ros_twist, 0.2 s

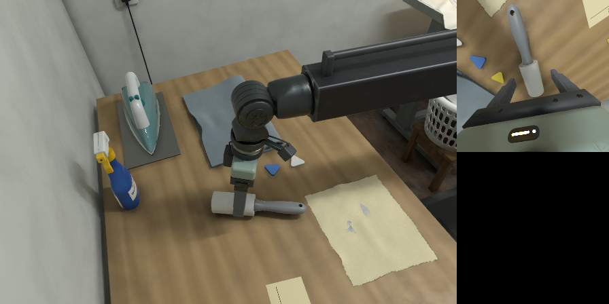R 964 -114 73, 14 -2 -99, 45 89 5, 88. Camera 1074 332 709, -14 -67 -73, -95 30 -10

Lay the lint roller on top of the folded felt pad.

twist: {linear: {x: 0.001, y: 0.000, z: -0.109}, angular: {x: 0.00, y: 0.00, z: 0.00}}
gripper: {position: 0.088}
